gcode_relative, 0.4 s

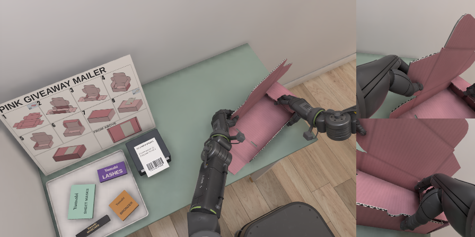R 521 -31 842, 27 18 -95, 96 0 28, 73, tips 11 -4 104, 18 82 106, 3 82 105, -11 73 101, -23 77 91. L 572 149 892, 11 -84 -54, -99 -9 -7, 0, tips 13 -32 104, 18 -42 105, 4 -41 105, -10 -39 102, -24 -40 92. Base. Camera 296 489 1738, 38 -17 -91, -43 -90 0

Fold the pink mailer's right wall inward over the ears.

T1 G91 G1 X-1.8 Y5.2 Z-1.2 A0.0 B1.3 C-0.5 S56.6
T1 M100 (thumb) 0.4 2.4 0.6
